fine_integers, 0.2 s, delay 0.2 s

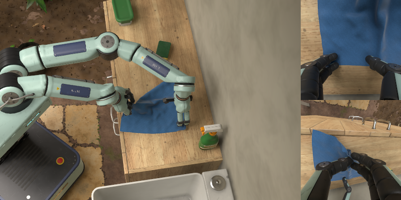R 476 460 898, 7 42 -91, -72 65 25, 0, tips 0 -6 173, 15 9 176, -15 8 176. L 681 582 843, 2 -1 -100, -72 69 -2, 79, tips 0 54 177, 15 -48 178, -15 -48 178. Camera 1002 -119 2509, -25 36 -90, 81 59 1
47637,45982,89838,-11013,26425,5416,0,0,-595,17300,1517,885,17620,-1517,849,17598,68083,58237,84256,-12283,28782,-242,7906,0,5397,17653,1517,-4759,17804,-1517,-4759,17813

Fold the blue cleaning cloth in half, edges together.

47634,45983,89840,-11014,26425,5417,0,0,1404,16172,1517,-985,16710,-1517,-886,16793,68491,57895,83983,-12290,28782,-264,9554,0,6336,17648,1517,-5684,17802,-1517,-5659,17810
